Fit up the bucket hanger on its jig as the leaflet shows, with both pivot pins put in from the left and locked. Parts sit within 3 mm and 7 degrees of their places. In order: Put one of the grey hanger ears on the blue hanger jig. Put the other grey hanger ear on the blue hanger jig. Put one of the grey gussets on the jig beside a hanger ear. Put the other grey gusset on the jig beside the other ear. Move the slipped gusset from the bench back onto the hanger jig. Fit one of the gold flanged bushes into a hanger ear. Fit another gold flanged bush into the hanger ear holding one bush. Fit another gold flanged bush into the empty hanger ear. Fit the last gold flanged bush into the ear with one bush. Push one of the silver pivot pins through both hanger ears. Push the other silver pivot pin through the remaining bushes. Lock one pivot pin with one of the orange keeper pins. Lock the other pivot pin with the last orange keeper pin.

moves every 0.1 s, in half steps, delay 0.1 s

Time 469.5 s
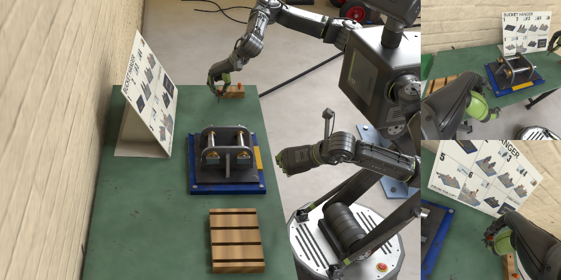C539 R516777666502600501404502529004t515535624i524552625m506557625r490542556l478542551e560729732 L567768562504582557600494502029t515484624i515423625m507457574r490460566l479461560e663751530

R486480412500500500500t500511497m500492497r500501500e493486400
R485480410t501513496m500491496
R487480409500500500500t501514495i498495498
R487482413t501515495m499490495
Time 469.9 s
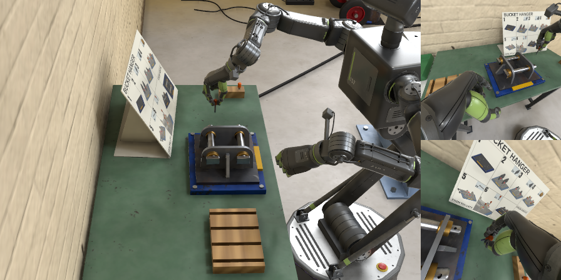C539 R513773645503600501404503529004t515535624i524552625m506557626r490543556l478542551e558726711 L568768561504582557600494502029t515484624i515423625m507457574r490460566l479461560e663751530

R488482427500500500500
R490486444
R496492472
R500496493t500510497i499496499m500492497
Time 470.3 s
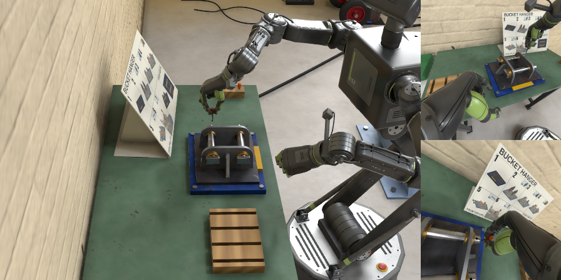C539 R510770628505600502404504529004t515536624i523552625m506557625r490543556l478542551e562726691 L568768561504582557600494502029t515484624i515423625m507457574r490460566l479461560e663751530

hold
hold
Rm500492496
hold
